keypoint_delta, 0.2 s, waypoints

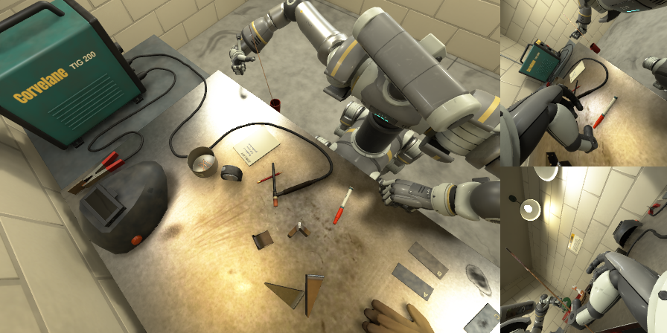R -66 626 736, 72 -34 -61, -68 -18 -71, 33, tips 13 8 92, 13 70 92, 5 36 62, -8 34 55, -18 32 50. L 307 588 158, -12 99 -12, 74 0 -67, 18, tips 14 -18 90, 14 -61 92, 5 -37 62, -8 -33 55, -18 -33 50. Camera 745, -8 90 42, 100 9 0

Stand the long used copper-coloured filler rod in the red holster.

R482502518498498496504500503t500500500i500501500m500500500r500500499l500500500 L500500500503500497497500503t500500500i500500500m500500500r500500500l500500500
